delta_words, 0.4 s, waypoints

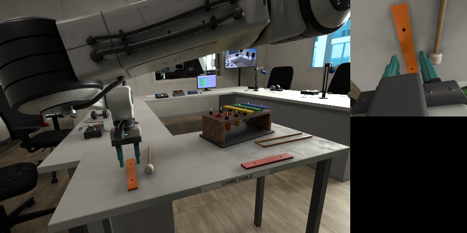R -177 290 537, 0 100 1, 96 0 29, 44. Base. Camera 340, -2 25 97, 100 6 0

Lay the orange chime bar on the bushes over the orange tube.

R left 1 down 24 tipaway 0 B500500500
